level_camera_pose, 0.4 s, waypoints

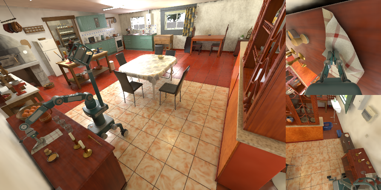R -1150 959 725, 44 85 -30, -71 53 47, 2. Base. Camera 1000, -6 56 83, 99 10 0
R213740431544585470429553547002 B500500500

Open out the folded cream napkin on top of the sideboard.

R207733430529593477407533518000
